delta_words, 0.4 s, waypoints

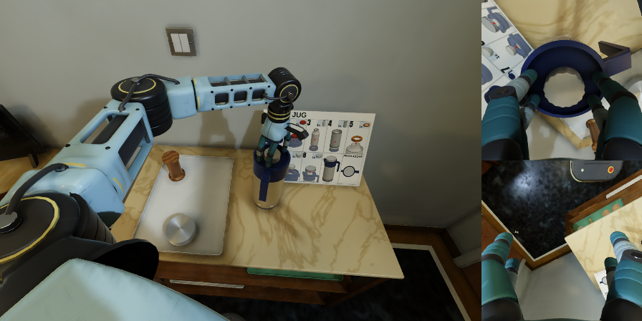R 425 319 10, 0 100 0, -83 0 56, 112, tips 19 -66 131, 19 66 131, -19 66 131, -19 -66 131. L 100 470 460, 1 100 1, -65 1 -76, 68, tips 17 46 136, 19 -38 137, -19 -38 138, -19 44 137. Base. Head 34 48. Camera 736, 0 74 67, 100 0 0

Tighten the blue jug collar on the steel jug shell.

R left 1 up 1 tipaway 0 L left 30 up 34 near 14 ccw 6 open 43t504554470i500431459m500431458r500563460 B500500500
